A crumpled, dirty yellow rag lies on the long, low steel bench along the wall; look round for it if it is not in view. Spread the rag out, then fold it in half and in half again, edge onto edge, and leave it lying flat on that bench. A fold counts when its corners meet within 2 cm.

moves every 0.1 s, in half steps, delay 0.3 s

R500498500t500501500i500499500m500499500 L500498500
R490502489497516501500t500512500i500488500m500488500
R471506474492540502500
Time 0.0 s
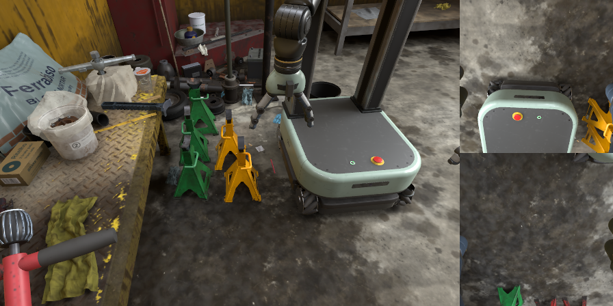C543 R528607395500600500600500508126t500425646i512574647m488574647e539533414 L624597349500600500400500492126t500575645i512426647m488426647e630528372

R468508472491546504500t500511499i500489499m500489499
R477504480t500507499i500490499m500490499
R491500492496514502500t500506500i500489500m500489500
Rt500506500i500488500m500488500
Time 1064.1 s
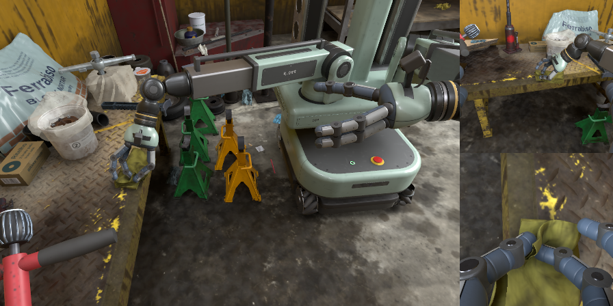C543 R426639379471576442407463498016t500491645i512545647m488504644e465594425 L536566348404518520520500598126t500575645i512426647m488426647e605562358

R500498496497542501500
R500498496497542501500
R499498495497540501500
R499498495497538501500
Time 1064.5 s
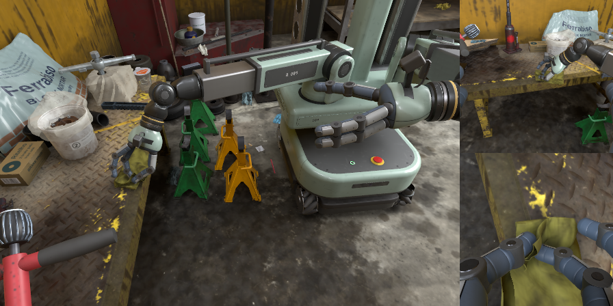C543 R425638379458575449409464521016t500491645i512545647m488504644e472594422 L536566348404518520520500598126t500575645i512426647m488426647e605562358

R500498496500528500500
hold
hold
hold
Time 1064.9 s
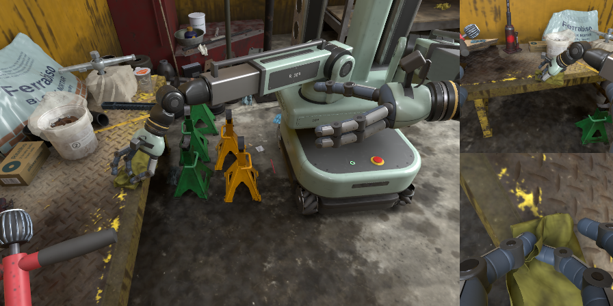C543 R425638378448574459416464541016t500491645i512545647m488504644e478595417 L536566348404518520520500598126t500575645i512426647m488426647e605562358

hold
Ri500492500
hold
Ri500492499
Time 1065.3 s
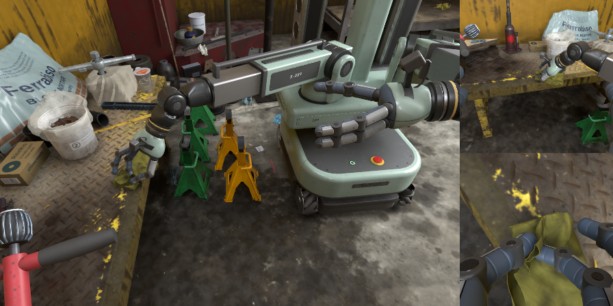C543 R425638378446575461418464545016t500491645i512545647m488504644e479594415 L536566348404518520520500598126t500575645i512426647m488426647e605562358

hold
hold
Ri500499500
hold
hold
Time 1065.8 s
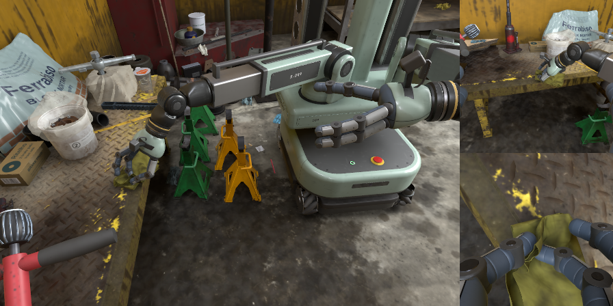C543 R425638378446575461418464545012t500491645i512536646m488504644e479594415 L536566348404518520520500598126t500575645i512426647m488426647e605562358

hold
R500498500506496497500
R498498499514492492500
R499498497520488489500
R499498497521486487500
R499498497521486487500
R499498497521486487500
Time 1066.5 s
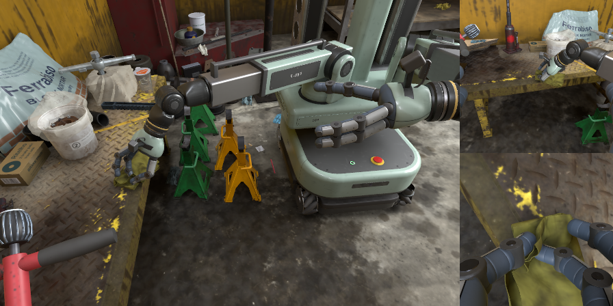C543 R425639378449578463416464541012t500491645i512536646m488504644e478593414 L536566348404518520520500598126t500575645i512426647m488426647e605562358

R499498497523488488500
R499498497523488488500
R499498497521492487500
R498498499520494486500
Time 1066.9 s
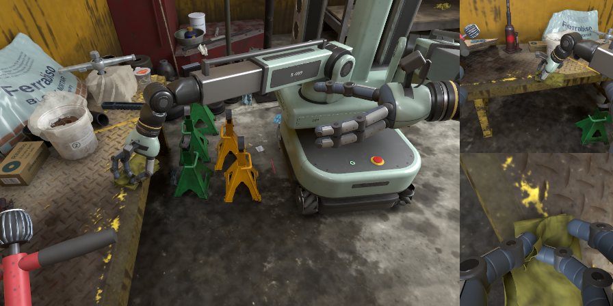C543 R425639378458585470411466529012t500491645i512536646m488504644e473590410 L536566348404518520520500598126t500575645i512426647m488426647e605562358

R498498499519498483500
R499500497519498483500
R498500496519498483500
R498500496519498483500
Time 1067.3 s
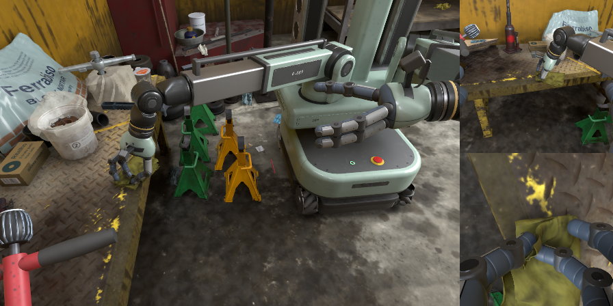C543 R425639378466592479407470521012t500491645i512536646m488504644e468586405 L536566348404518520520500598126t500575645i512426647m488426647e605562358

R498498496519500483500
R499500497521500484500
R499500497521500484500
R499500497518498485500
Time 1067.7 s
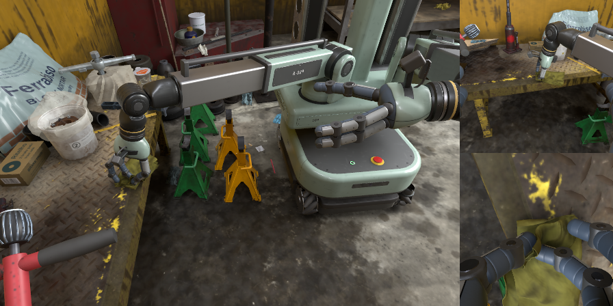C543 R425639378475596489404477517012t500491645i512536646m488504644e462584399 L536566348404518520520500598126t500575645i512426647m488426647e605562358

R498500499513498489500
hold
hold
hold
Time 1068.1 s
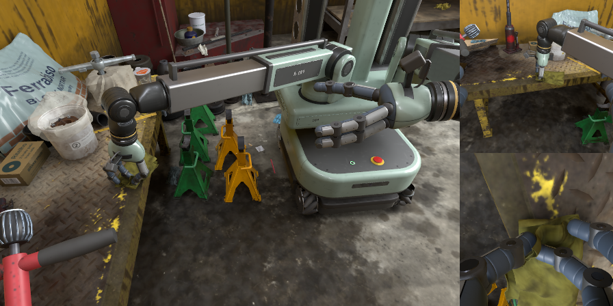C543 R425639378484599500402484515012t500491645i512536646m488504644e456583392 L536566348404518520520500598126t500575645i512426647m488426647e605562358

hold
R502500504499494497500
R501500505499488497500
R502498508499484497500
R504498509499482497500
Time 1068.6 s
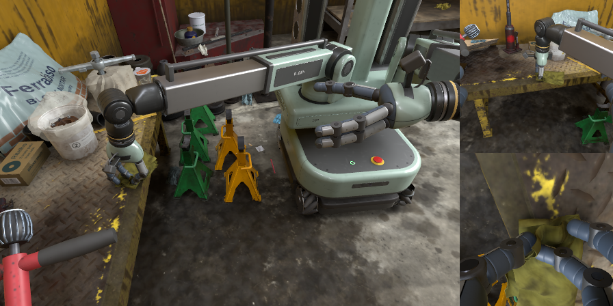C543 R424639378485599502402485514012t500491645i512536646m488504644e454582390 L536566348404518520520500598126t500575645i512426647m488426647e605562358

R504498509499480497500
R503498511499480497500
R502498513499480497500
R499498513498480496500
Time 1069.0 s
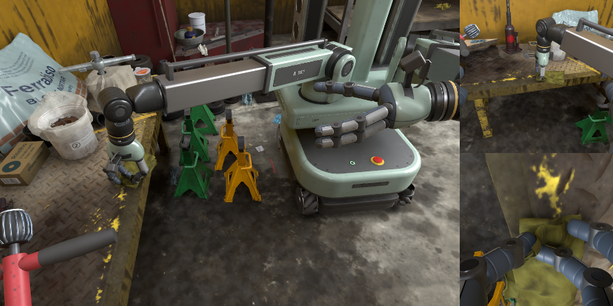C543 R425640379486599501401486506012t500491645i512536646m488504644e454582392 L536566348404518520520500598126t500575645i512426647m488426647e605562358

R498498515498480496500
R498498515496480495500
R498498515497480494500
R497498517497480494500
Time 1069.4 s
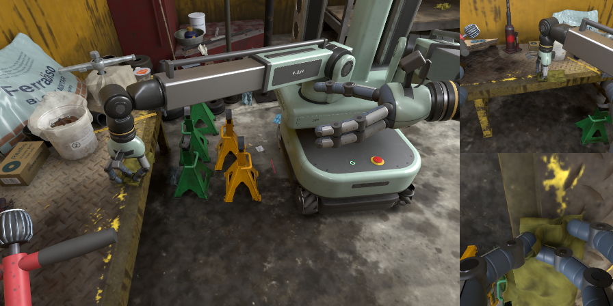C543 R425639380488599498401488495012t500491645i512536646m488504644e453582395 L536566348404518520520500598126t500575645i512426647m488426647e605562358

R493498519499486495500
R492498521498490496500
R491498523498494496500
R490498524498496496500
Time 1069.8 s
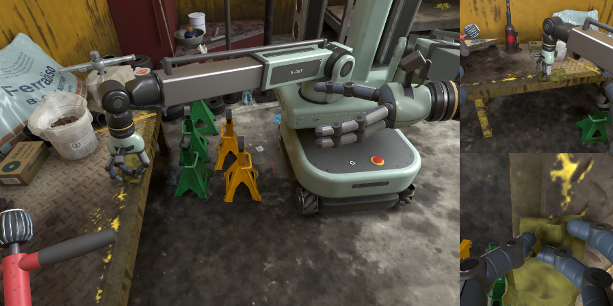C543 R425639383491600495402491483012t500491645i512536646m488504644e451582399 L536566348404518520520500598126t500575645i512426647m488426647e605562358

R490498524498498496500
R490498524498498496500
R490500524498498496500
R490500524498498496500
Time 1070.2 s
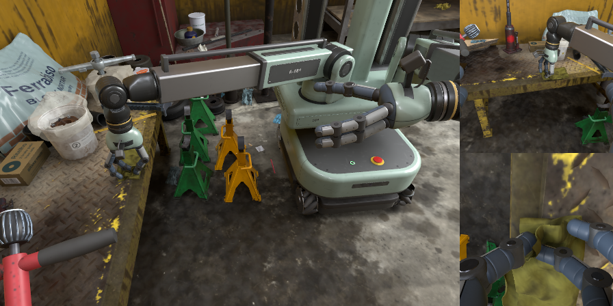C543 R423639387494600493403493478012t500491645i512536646m488504644e449582403 L536566348404518520520500598126t500575645i512426647m488426647e605562358

R489500523
R489500523
R489500523
R490500524
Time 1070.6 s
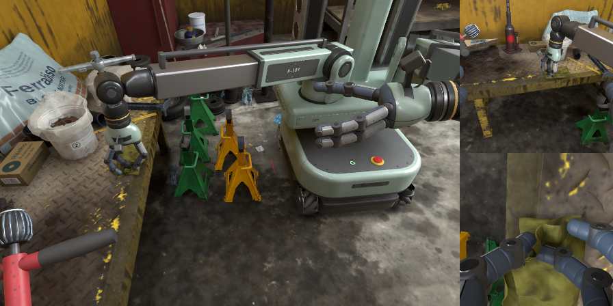C543 R422639390496600492403494477012t500491645i512536646m488504644e446582407 L536566348404518520520500598126t500575645i512426647m488426647e605562358

R490500524
R489500523
R489500523
R487502522
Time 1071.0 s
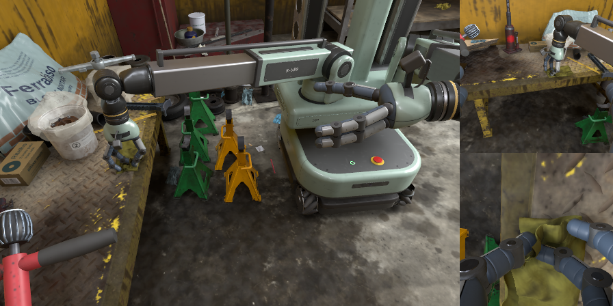C543 R420639394497600491403495477012t500491645i512536646m488504644e444582410 L536566348404518520520500598126t500575645i512426647m488426647e605562358

R493502517
hold
hold
hold
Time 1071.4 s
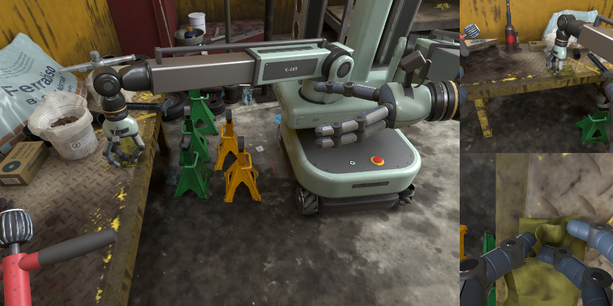C543 R418639398497600491403495477012t500491645i512536646m488504644e443581414 L536566348404518520520500598126t500575645i512426647m488426647e605562358

hold
R500500500489502503500
R501500503475506506500
R501498505465508508500
R501498505462508510500
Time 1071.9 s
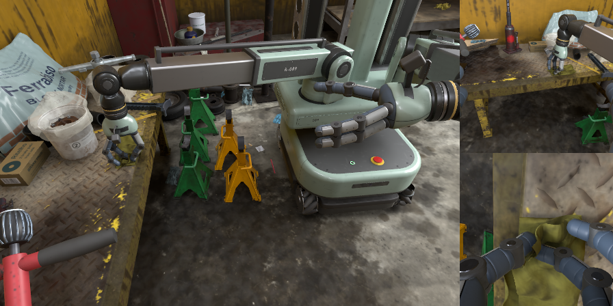C543 R418639399497600491403495477012t500491645i512536646m488504644e442581415 L536566348404518520520500598126t500575645i512426647m488426647e605562358

R501498505460508509500
R502498504460510509500
R502498504460512509500
R501498503461516507500
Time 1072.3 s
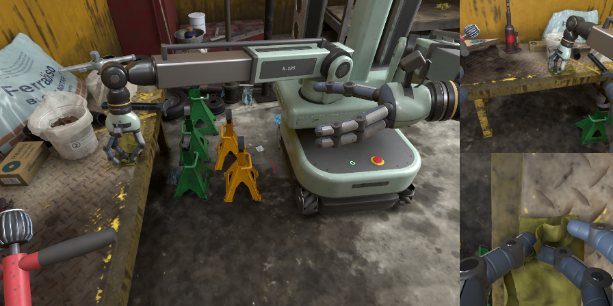C543 R418639400493597476403488481012t500491645i512536646m488504644e445583423 L536566348404518520520500598126t500575645i512426647m488426647e605562358

R500498504462518506500
R500498504462518506500
R502498504462518506500
R502500504465518505500
